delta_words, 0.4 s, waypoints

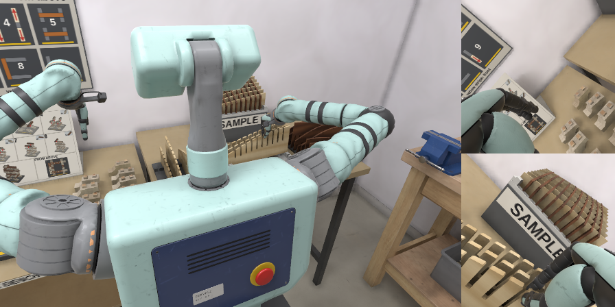R 157 533 1027, -5 99 15, -35 -16 92, 0, tips 13 32 104, 14 46 106, 5 38 53. L -406 395 754, 0 100 0, 40 0 -92, 81, tips 13 10 103, 18 -89 104, 3 -89 105. Base. Camera 658, 2 52 85, 100 -4 0

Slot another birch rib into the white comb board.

R right 3 down 3 away 1 tipnear 1 tipleft 1t501511496i502487495m500500500 L right 0 tipaway 0
